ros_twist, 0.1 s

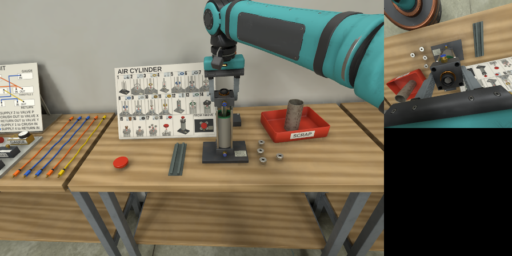R 580 138 234, 0 0 -100, 25 97 0, 59. Base. Camera -18 317 539, 83 -10 -56, -17 -98 -9

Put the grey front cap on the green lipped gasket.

twist: {linear: {x: 0.001, y: 0.000, z: -0.080}, angular: {x: 0.00, y: 0.00, z: 0.00}}
gripper: {position: 0.050}
cmd_vel: {linear: {x: 0.000, y: 0.000}, angular: {z: 0.00}}
